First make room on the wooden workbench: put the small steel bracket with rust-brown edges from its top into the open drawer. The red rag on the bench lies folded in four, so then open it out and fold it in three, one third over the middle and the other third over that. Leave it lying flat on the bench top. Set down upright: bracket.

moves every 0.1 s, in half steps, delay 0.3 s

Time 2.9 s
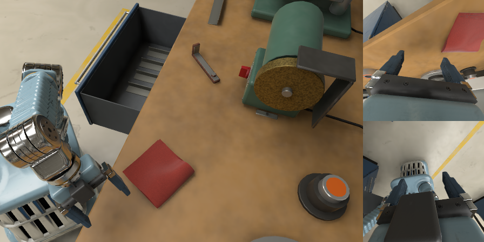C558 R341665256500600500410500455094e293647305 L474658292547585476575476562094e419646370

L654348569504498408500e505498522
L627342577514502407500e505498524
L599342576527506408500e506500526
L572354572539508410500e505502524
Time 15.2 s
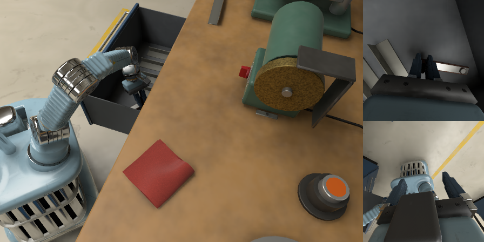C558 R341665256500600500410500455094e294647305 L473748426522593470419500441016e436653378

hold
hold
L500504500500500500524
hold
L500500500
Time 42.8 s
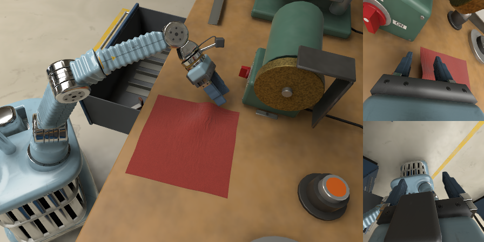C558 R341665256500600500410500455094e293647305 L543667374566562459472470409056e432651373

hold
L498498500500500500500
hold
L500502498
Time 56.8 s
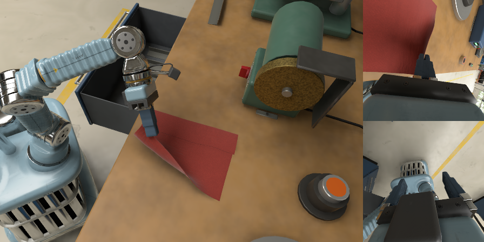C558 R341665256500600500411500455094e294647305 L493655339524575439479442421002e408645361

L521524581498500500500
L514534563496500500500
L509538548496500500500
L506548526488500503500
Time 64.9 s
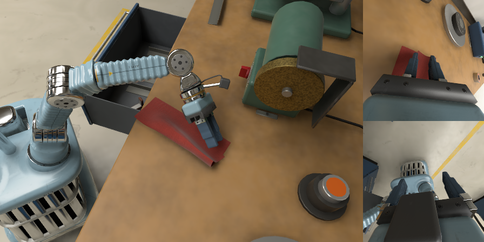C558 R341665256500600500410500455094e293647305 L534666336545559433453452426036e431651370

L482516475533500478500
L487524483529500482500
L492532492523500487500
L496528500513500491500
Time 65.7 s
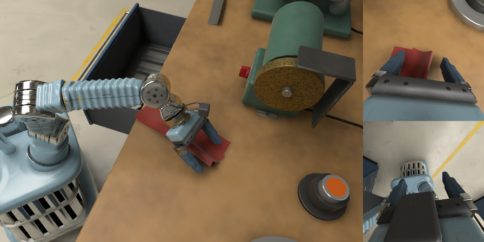C558 R341665256500600500411500455094e293647305 L530673329561567458446497416093e416649355

hold
L494496496
L492496492
L489496491
L491496490
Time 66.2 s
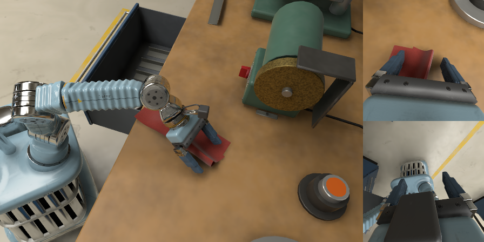C558 R341665256500600500410500455094e293647305 L530673329562567459446499416093e415649355

L489492489498500500500
L489486489496500502497
L490476493488500507500
L494470496481500511484
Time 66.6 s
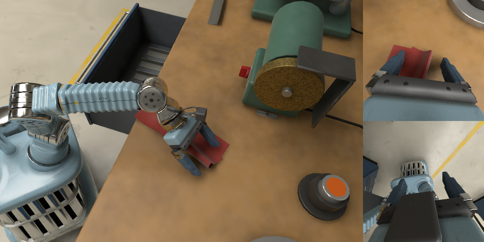C558 R341665256500600500411500455094e293647305 L529673327562567459446498416093e414649353

L498468502469500520500
L502468508462500526483
L507474516454500529500
L511484521452500529480
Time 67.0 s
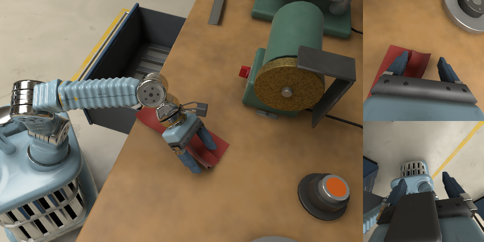C558 R341665256500600500411500455094e293647305 L527669325558566452446487417076e415648355

L511492523457500525500
L511500523467500520481
L505512514481500511500
L500524508490500505472
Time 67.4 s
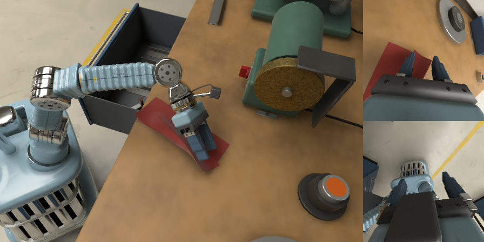C558 R341665256500600500410500455094e293647305 L529665329545559433453451426042e424649366

L500522508500502500500
L507514518506500498500
L507506516
L500500506502500498500
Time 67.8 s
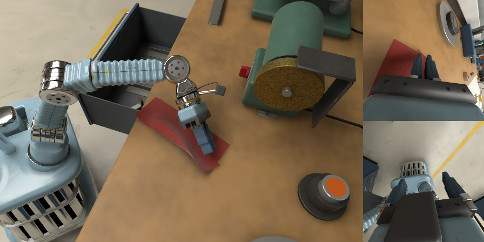C558 R341665256500600500411500455094e293647305 L530669331540553425457439434005e428649372

hold
hold
L500462504
L496432508504500500500
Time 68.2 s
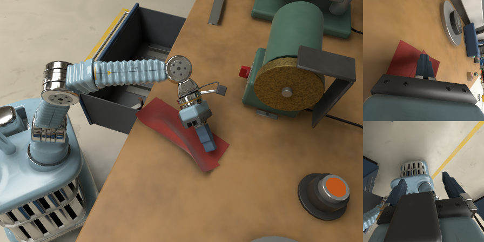C558 R341665256500600500411500455094e293647305 L532671333541554427456441432000e429650372

L469448516524504501500
L437486522546508501500
L419502525556510501500
L414504529560510500500
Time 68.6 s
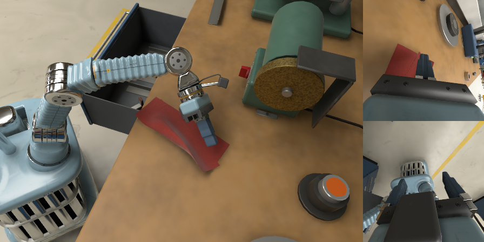C558 R341665256500600500410500455094e293647305 L531663334541557428456443430000e430651372

L416504533560510500500
L418504533560510502500
L432510528550508503500
L453516523534506502500
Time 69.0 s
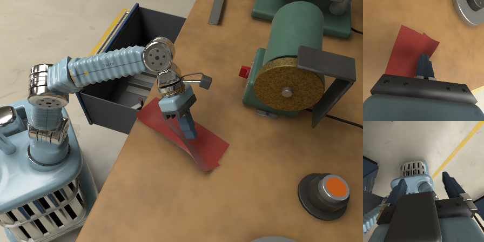C558 R341665256500600500410500455094e293647305 L516663340537580453451474417000e422648367

L479522517518502501500
L495524514
L505524514
L507522516
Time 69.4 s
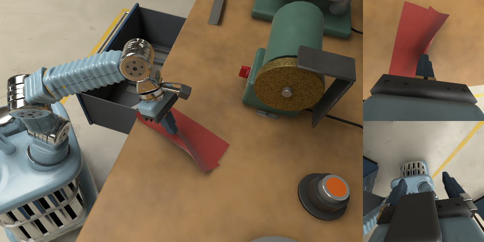C558 R341665256500600500411500455094e294647305 L505666345535591477447499415000e412647358

L507522514
L505518510
L502492504
L502466502
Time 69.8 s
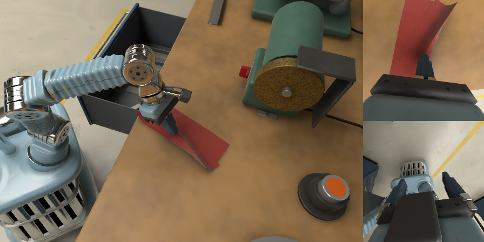C558 R341665256500600500410500455094e293647305 L506672348535591479447500415000e411647357

L504452500
L504456498
L500470498
L498486500
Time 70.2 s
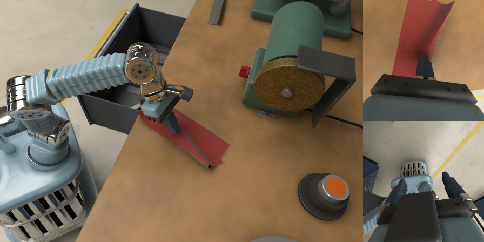C558 R341665256500600500410500455094e293647305 L507669348535591479447500415000e412647357

hold
hold
hold
L522494465
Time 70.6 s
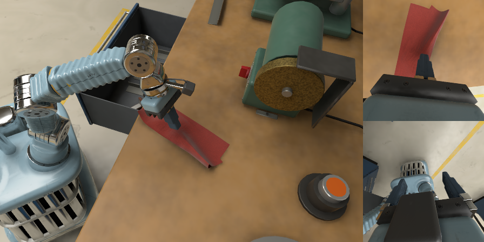C558 R341665256500600500411500455094e293647305 L507665348535591479447500415000e416647359

L544492431500500498500
L546502431
L533512456498500498500
L521518485
L514522505
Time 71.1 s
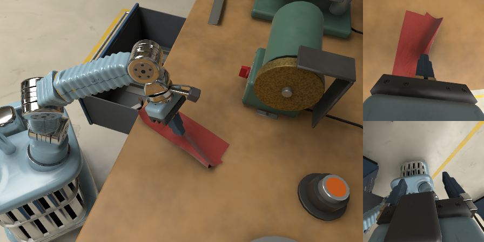C558 R341665256500600500410500455094e293647305 L511664341535591479447501415000e422650357

L509522515
L509522515
L509522515
L507516514
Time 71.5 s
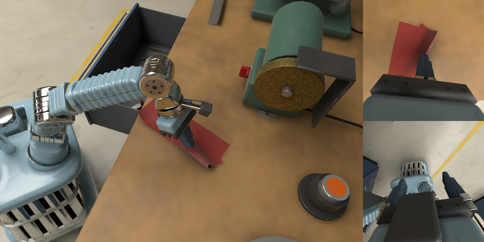C558 R341665256500600500411500455094e293647305 L517668336535591478447500415000e426653355

L506490506
L504462500
L504448496
L504450496
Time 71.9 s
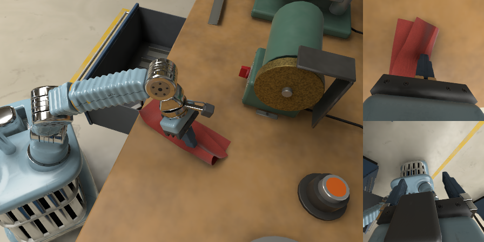C558 R341665256500600500410500455094e293647305 L519673338535591478447500415000e425653355

L502468498
hold
hold
hold
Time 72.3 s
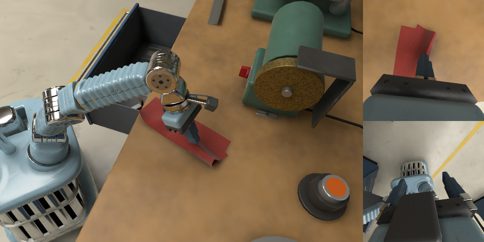C558 R341665256500600500411500455094e293647305 L520665338536591478447500415000e433656357

L528494466491500485500
L554494437482500471500
L551504441484500473500
L530514470491500485500
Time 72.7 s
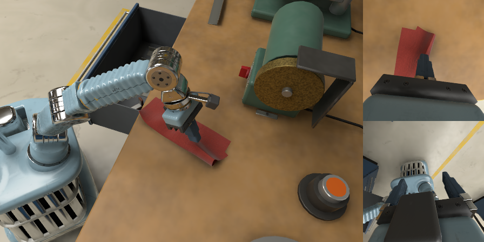C558 R341665256500600500411500455094e293647305 L521664338536591478447500415000e435656358

L518520495496500492500
L513522511
L511522517
L509520515
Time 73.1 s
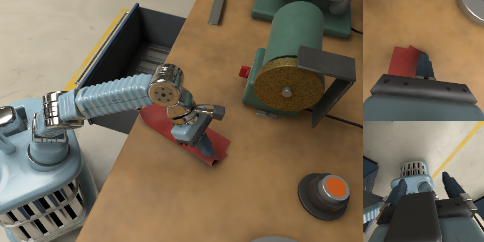C558 R341665256500600500411500455094e293647305 L530666328549582470447500415000e432656354

L507522514
L507520514
hold
hold
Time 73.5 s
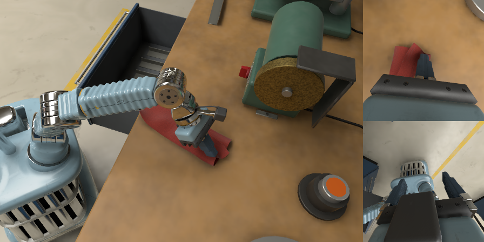C558 R341665256500600500410500455094e293647305 L533671330550581469447500415000e430655354

L498496500
hold
hold
hold
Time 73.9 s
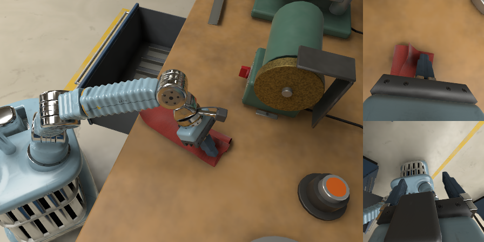C558 R341665256500600500410500455094e293647305 L533674332550581469447500415000e430655354

L498474502
L500452504498500498526
L503442510498502496500
L507446514496504494540
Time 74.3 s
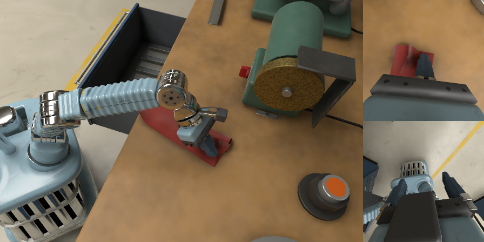C558 R341665256500600500411500455094e293647305 L533674332550581470447500415000e430655354

L515456523496504494538
L520466529496502494500
L513482523
L505490510
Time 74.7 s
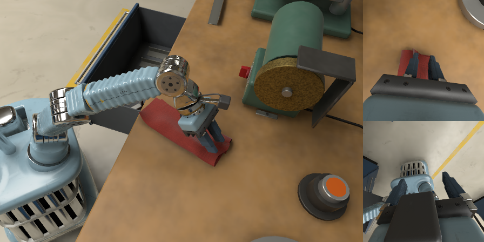C558 R341665256500600500411500455094e293647305 L535663334551579467446500416035e435657358

hold
hold
hold
L502502500493494490491
